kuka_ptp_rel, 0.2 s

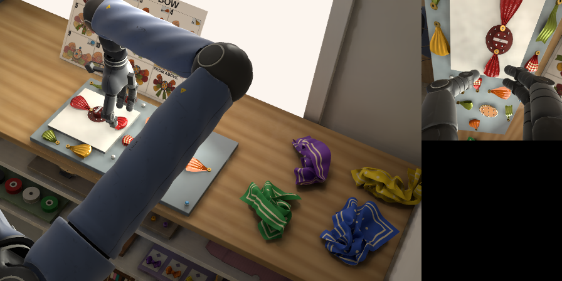R joints 115 -6 -104 96 -72 21 162, 621 276 78, 2 -2 -100, 86 50 1, 50, tips 0 -37 177, 15 36 178, -15 36 178. Torso joints 556. Camera -128 -841 1416, 48 48 -73, 76 -64 8

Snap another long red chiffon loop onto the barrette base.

PTP_REL {A1 -0.23, A2 -0.03, A3 -0.10, A4 0.04, A5 0.07, A6 -0.25, A7 0.05}
GRIP(50.4)
